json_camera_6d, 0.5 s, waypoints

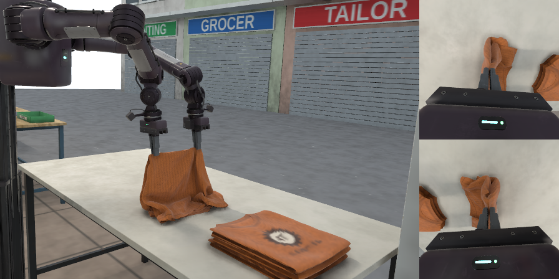R -200 47 1388, 5 98 19, -68 -11 72, 4. L -50 28 1532, 5 98 19, 68 11 -72, 3. Base. Camera 524, 5 -98 -18
{"right": {"position": [-0.200, 0.047, 1.388], "rotation": [-0.731, 0.166, -0.662, -0.680, -0.113, 0.724], "gripper": 0.004}, "left": {"position": [-0.050, 0.028, 1.532], "rotation": [0.730, -0.166, 0.663, 0.681, 0.109, -0.724], "gripper": 0.003}, "base": [0.000, 0.000, 0.000]}

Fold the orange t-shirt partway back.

{"right": {"position": [-0.182, 0.051, 1.370], "rotation": [-0.732, 0.165, -0.661, -0.680, -0.112, 0.725], "gripper": 0.000}, "left": {"position": [-0.031, 0.033, 1.513], "rotation": [0.730, -0.167, 0.663, 0.681, 0.108, -0.724], "gripper": 0.006}, "base": [-0.014, 0.021, 0.002]}
